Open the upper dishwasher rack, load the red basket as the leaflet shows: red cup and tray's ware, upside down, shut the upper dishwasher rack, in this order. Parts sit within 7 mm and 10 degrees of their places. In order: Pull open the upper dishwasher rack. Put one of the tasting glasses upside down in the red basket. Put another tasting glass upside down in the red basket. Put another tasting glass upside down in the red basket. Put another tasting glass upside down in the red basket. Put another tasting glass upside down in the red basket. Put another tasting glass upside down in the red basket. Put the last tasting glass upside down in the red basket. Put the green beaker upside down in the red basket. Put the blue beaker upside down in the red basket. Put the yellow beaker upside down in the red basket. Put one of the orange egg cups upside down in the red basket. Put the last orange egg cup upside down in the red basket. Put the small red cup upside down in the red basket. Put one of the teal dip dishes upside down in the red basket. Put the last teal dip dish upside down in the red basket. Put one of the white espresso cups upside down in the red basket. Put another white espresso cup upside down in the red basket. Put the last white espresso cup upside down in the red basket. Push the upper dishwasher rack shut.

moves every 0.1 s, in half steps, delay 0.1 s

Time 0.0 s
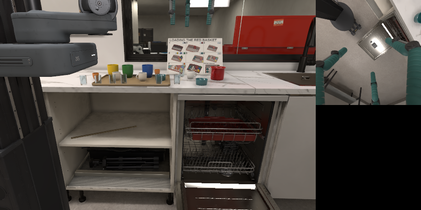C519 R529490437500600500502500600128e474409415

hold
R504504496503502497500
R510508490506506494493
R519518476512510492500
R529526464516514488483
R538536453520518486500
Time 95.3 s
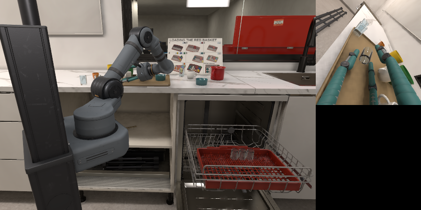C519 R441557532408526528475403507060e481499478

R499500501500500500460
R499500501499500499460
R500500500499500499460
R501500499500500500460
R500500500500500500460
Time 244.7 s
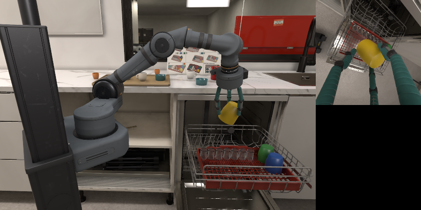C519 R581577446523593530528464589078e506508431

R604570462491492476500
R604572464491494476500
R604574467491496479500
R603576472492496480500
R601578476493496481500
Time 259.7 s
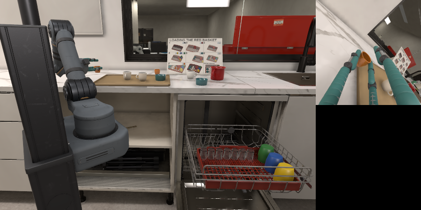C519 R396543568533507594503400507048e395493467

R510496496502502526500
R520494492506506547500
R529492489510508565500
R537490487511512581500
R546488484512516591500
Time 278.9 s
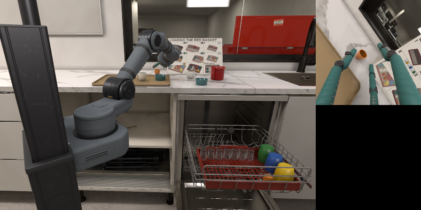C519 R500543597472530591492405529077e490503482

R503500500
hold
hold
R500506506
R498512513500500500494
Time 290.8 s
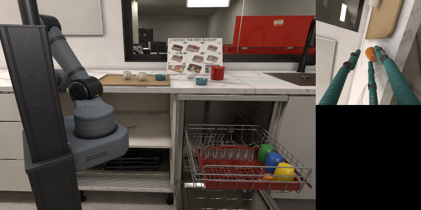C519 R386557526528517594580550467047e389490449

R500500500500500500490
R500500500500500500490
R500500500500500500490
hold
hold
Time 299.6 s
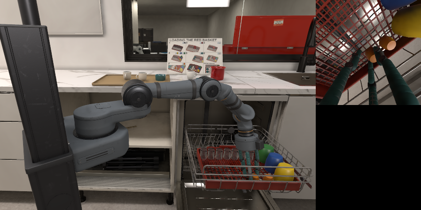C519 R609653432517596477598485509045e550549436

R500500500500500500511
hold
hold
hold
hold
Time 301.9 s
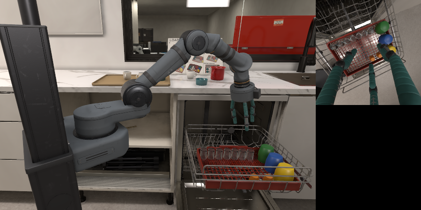C519 R604594460525596515590471533077e532503433

R499400589543460478500
R500400593545460474516
R499404598546462473500
R499408603546462470518
R499416606545466466500
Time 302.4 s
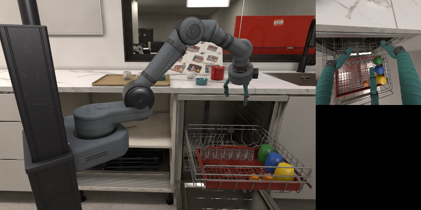C519 R603567484530576558566440544104e526495425

R499420609545470463513
R496426612543472464500
R494432616542476466509
R494440619539480466500
R491446621535484467500
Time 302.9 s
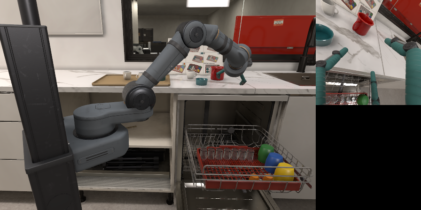C519 R601547513527538589531410529126e529498429

R488454621532488473500
R487462620529492475500
R487470609525494479500
R489478593517496483500
R493486565512498489500
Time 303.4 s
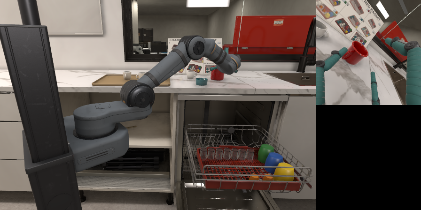C519 R598535545521507597505400506127e533511445

R495492541509500495500
R497496520
hold
hold
hold
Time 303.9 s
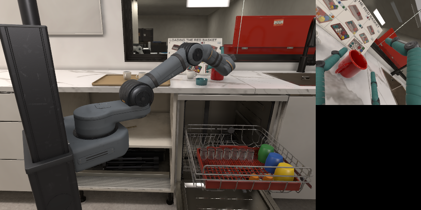C519 R596533555520500598500400500127e533516452

R501506507500502500500
R504514513500502500495
R505528523500504500500
R509538530500508500491
R509546538500510500500
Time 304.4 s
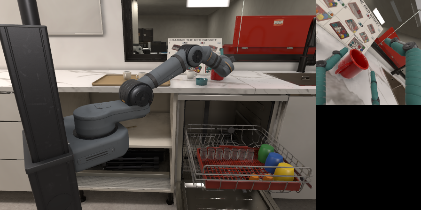C519 R597536557522500598500400500122e534518454

R509548538500510500500
R509544533
R509532524500504500500
R508520514
R503510509500502500460
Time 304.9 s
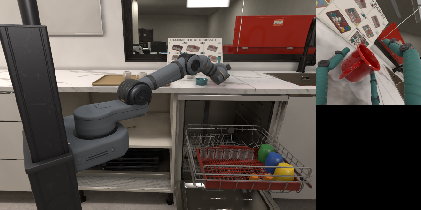C519 R599548566528500596500400500117e533529462

R501504504500502500460
R500500503500500500460
hold
hold
R500500500500500500460
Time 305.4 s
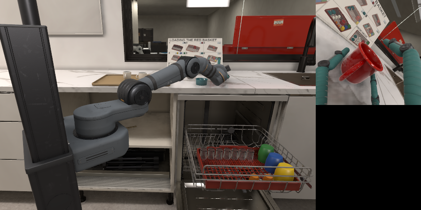C519 R600549568528500596500400500116e534531463

R500502500500500500460
R500502500500500500460
R500500500500500500460
R500500500500500500460
R500500500500500500460
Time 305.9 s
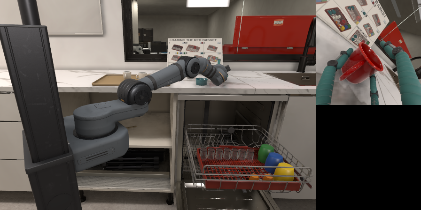C519 R600549568528500596500400500096e534531463

R500496500
R497488500
R492472500
R484454501
R482452501
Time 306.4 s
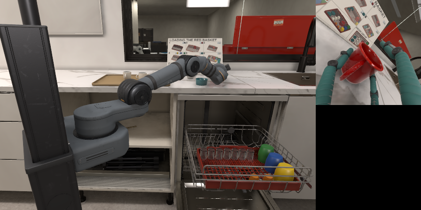C519 R599547568529500596500400500096e533528463

R484460501
R492476500
R497490500
hold
hold
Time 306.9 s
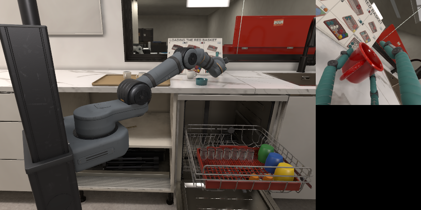C519 R596538568529500596500400500096e530521462

hold
hold
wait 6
R489490494
R475480488499500501500e485458484
R451468480494500503500e470430474
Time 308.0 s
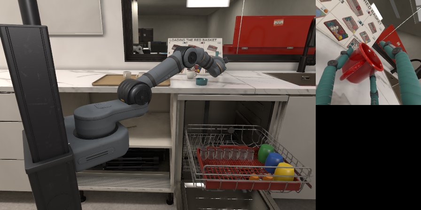C519 R594537567529500596500400500096e529520462

R430458473491498505500e450412468
R403454471488496508500
R386456470484494509500
R376464471481494512500
R371474474480492514500
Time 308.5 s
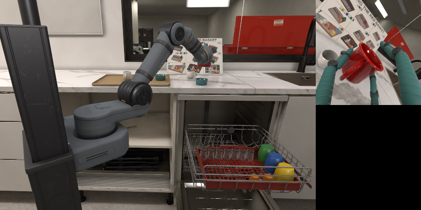C519 R571526559527511596507401510096e514496453

R369480478480492514500
R369486481478494515500
R367492482476494515500
R372494484476494515500
R379496486477496516500
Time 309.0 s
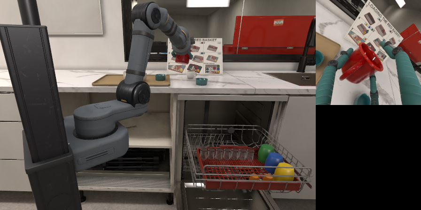C519 R536521553520533592519406529096e489482440

R384500486478498515500e420488488
R381502488476498515500e409492500
R372506490473498515500e408496508
R372510487471500516500
R369512487470500518500
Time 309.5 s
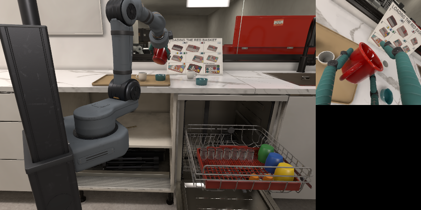C519 R502521549511554584530418549096e467478435

R370514491468500516500
R371516492468500516500
R370520494468502516500
R370524497468502516500
R370532499467502518500
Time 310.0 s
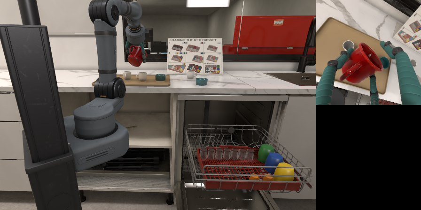C519 R467526546501576565542440569096e450478441

R373538502464502517500
R378546508464502517500
R384554514464502517500
R398564520466502516500
R417572523467502515500
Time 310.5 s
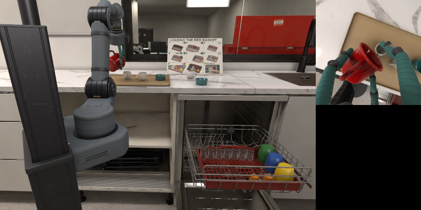C519 R434538547489593536550474582096e441481460

R443572524473500512500
R466564519481500509500
R486548511491500505500
R496530504498500504500
R500516500
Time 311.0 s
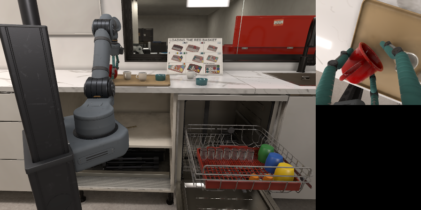C519 R422555552482597518552494585096e438491480

R501508501500500500514
R500504500500500500512
R500500500
hold
hold
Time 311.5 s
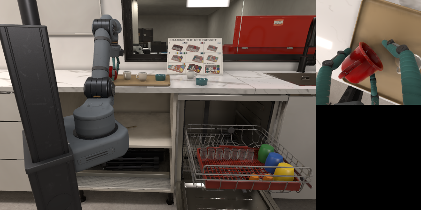C519 R422557552481597518552494585108e438491480

hold
R501496499
R501488499
R500478497501498499500
R497470494504492496500
R495460491507486493500
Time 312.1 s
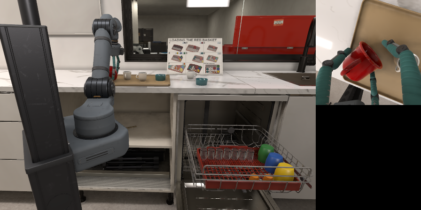C519 R422554552482597518552494585108e438491480

R492456488510478490500
R489452488513466485500
R486448485517454481500
R486442483520444475500
R489436480523434467504
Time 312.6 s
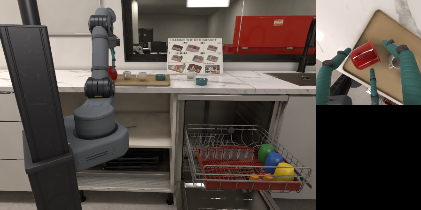C519 R420542549487596525525478594108e436487473

R493436481525428460500
R496440482524422455500
R500446483521422450500
R505454485520424445506
R503462486516426444500
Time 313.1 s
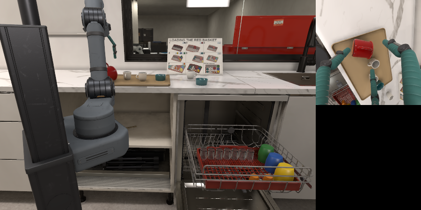C519 R418525544500590543449463578112e434482460

R506468486513426441500
R507476487512428437500
R506482489510432435504
R503490489506434431500
R503496489503436428506
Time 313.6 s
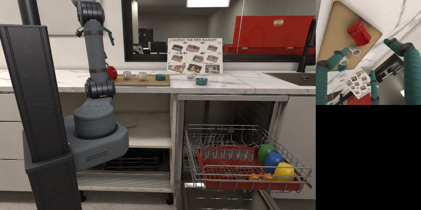C519 R419517540514579560402502519121e436479447

R502502490502440426500
R500508492499444424500
R499516493495448422500
R496524493494450421500
R495530491492454419500
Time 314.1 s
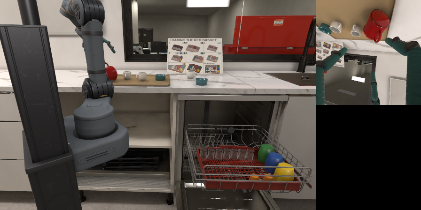C519 R420518538527563573433567468127e438478439

R492536491489458416500
R489542494487462413500
R486548494485466415500
R485548495486472422500
R486544497488478435500
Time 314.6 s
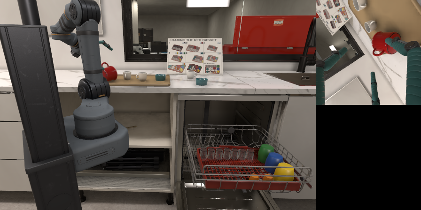C519 R417529536538543582517584448127e432478439

R489534497490484452500
R493522498494490470500
R497512500496496487500
R500504500
hold
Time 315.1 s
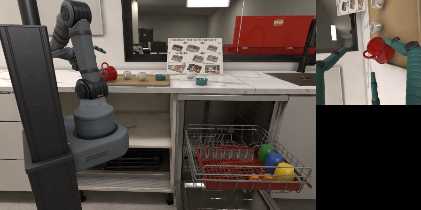C519 R414537535542532585556565448127e423479444

hold
R503506503
R504512510500500500494
R508522520499500499500
R511530526499500499490
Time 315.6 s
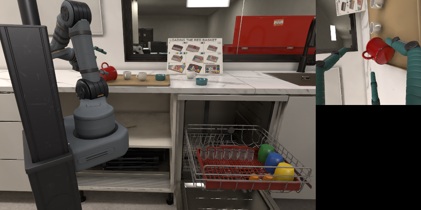C519 R415538536542532585555565448127e423479445

R515534530500500497500
R515536530
R513530526499500499500
R509522521
R507514513
